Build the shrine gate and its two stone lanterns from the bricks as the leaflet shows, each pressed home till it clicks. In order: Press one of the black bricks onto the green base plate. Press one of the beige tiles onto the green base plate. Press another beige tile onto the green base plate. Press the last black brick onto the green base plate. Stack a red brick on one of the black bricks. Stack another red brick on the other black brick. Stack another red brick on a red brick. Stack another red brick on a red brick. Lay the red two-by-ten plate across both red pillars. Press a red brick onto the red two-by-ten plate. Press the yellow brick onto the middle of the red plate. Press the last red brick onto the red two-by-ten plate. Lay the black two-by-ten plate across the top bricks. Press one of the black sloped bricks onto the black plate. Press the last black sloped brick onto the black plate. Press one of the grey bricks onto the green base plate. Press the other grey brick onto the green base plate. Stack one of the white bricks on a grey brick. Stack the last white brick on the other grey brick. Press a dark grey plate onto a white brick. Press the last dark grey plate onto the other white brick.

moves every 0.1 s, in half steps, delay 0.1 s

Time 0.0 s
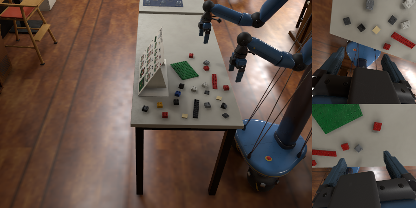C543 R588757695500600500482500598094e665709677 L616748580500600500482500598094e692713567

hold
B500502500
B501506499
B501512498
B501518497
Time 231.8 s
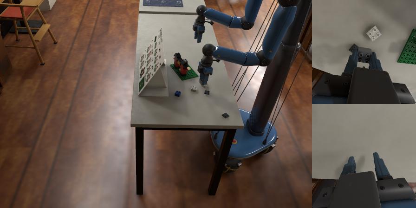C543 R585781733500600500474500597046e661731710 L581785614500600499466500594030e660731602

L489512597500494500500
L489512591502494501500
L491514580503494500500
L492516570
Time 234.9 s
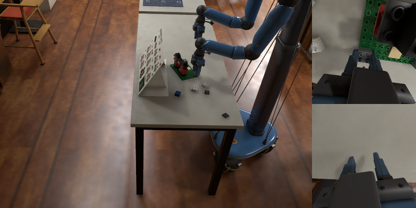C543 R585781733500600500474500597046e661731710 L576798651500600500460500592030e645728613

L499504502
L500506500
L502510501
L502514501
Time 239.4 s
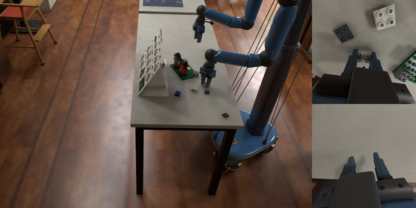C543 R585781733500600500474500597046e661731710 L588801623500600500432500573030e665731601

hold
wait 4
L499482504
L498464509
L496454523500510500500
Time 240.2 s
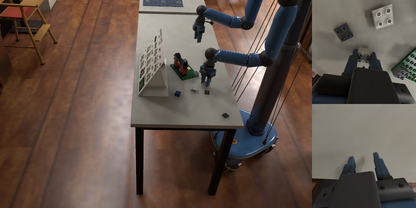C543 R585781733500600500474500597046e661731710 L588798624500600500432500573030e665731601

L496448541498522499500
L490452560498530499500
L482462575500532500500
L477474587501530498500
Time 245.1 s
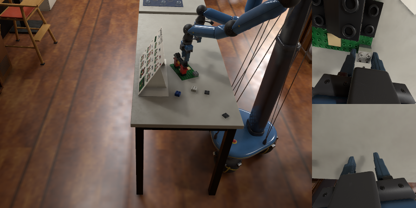C543 R585781733500600500474500597046e661731710 L560794688500600500461500592046e617706641

hold
hold
L502480501
L505462497
L516454482
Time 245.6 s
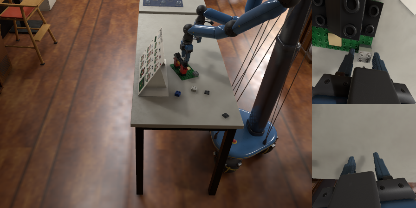C543 R585781733500600500474500597046e661731710 L560793688500600500461500592046e618707640

L527452463500500500505
L537460439
L543474418
L541488408
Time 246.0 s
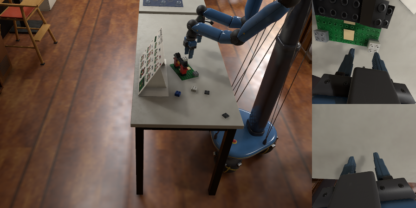C543 R585781733500600500474500597046e661731710 L565783681499600501461499592049e628717631

L535498406498500499497
L529506403
L523510401
L516510400498504499500
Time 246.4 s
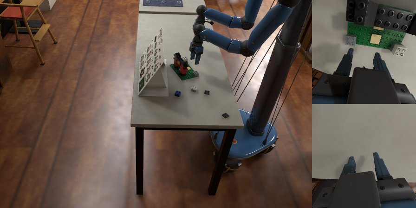C543 R585781733500600500474500597046e661731710 L573781660500600501461499592051e641726617

L510510400498510499500
L505512406500522500500
L500514415499532502500
L495514427497536500500
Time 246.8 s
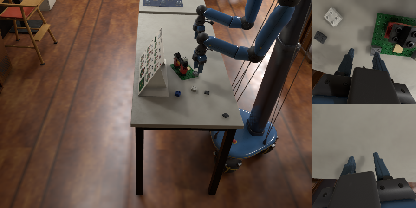C543 R585781733500600500474500597046e661731710 L576784638500600501469499595048e650729608

L493512438498536499500
L489512448500536500500
L489512455499536502500
L488514463497534500500
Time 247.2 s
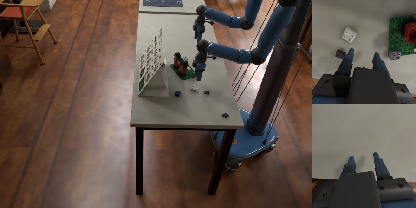C543 R585781733500600500474500597046e661731710 L574787623500600501497499600048e652730604

L487516470500530500500
L486516474500528500500
L489518477499526502500
L490522481499520502500
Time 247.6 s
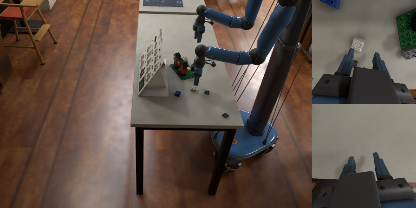C543 R585781733500600500474500597046e661731710 L571790616500600501521499598048e650729604

L492528485500514500500
L494532489500508500500
L497530495
L498524499
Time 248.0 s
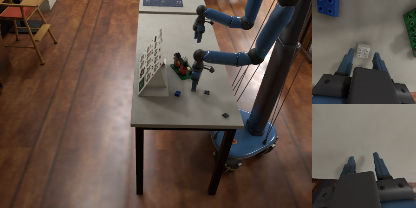C543 R585781733500600500474500597046e661731710 L569796613500600500533500594048e648729603

L500518500
hold
L502502501
L502500501500500500460
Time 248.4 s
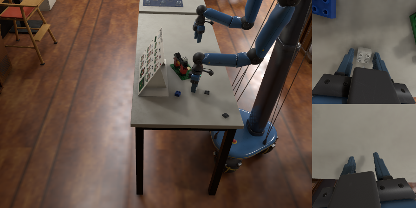C543 R585781733500600500474500597046e661731710 L569800612500600500533500594048e647729603

L501500498500500500460
L501500498500500500460
hold
L500498500500500500460
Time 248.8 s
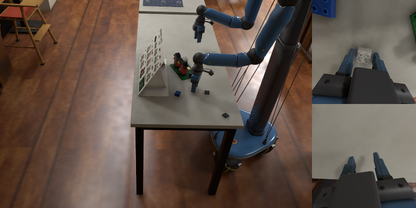C543 R585781733500600500474500597046e661731710 L569801612500600500533500594031e648729603

L500498500500500500469
hold
hold
L500484503
L503468505500498500500
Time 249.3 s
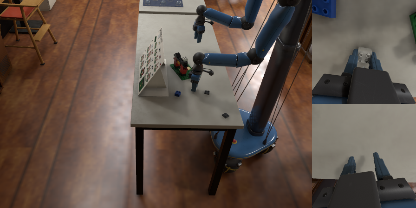C543 R585781733500600500474500597046e661731710 L569799613500600500533500594030e648729603

L511460515500490500500
L519456524500480500500
L521460531500472500500
L521470534500468500500
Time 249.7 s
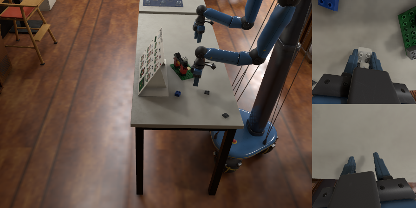C543 R585781733500600500474500597046e661731710 L573790617500600500519500598030e652730604

L518476534500468500500
L517480536501466498500
L517484536501466498500
L515488537500466500500
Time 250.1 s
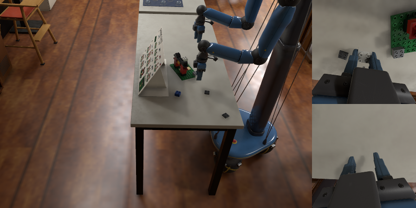C543 R585781733500600500474500597046e661731710 L576785625500600500493500600030e654730604

L514490539500466500500
L511490542501468498500
L510492546501470498500
L506498551500472500500
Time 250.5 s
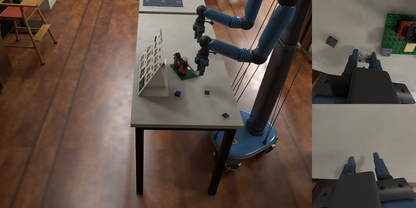C543 R585781733500600500474500597046e661731710 L579783634500600500471500596030e654730605

L498504557500482500500
L491508559
L489516552
L486522541502500501500
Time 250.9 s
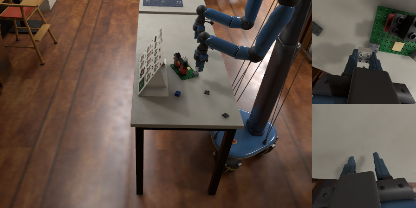C543 R585781733500600500474500597046e661731710 L578785646500600499461501592030e650729609

L488524526
L492524515
L496522507
L499518504
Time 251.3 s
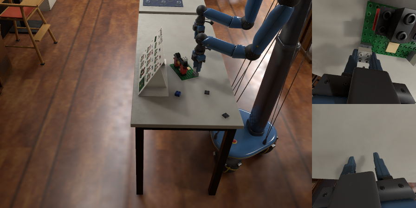C543 R585781733500600500474500597046e661731710 L576791651500600500460500592030e646728612

L500510503
hold
hold
L501500498
L500502497
